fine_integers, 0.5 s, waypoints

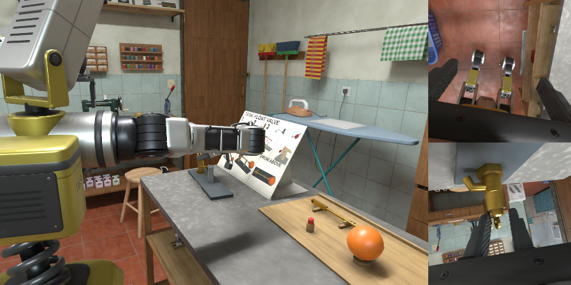R 565 -441 90, 67 52 -52, -62 79 -1, 26. L 404 15 348, 0 0 -100, 0 -100 0, 110. Base. Camera -603 -216 472, 94 -22 -26, -23 -97 1
56518,-44057,8971,-7052,20270,3858,2584,40375,1491,34827,31408,26,6,11000,0,0,0

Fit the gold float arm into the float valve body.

50771,-43176,14693,-10198,19943,2149,2584,40366,1499,34833,31407,26,9,11000,15,1,2
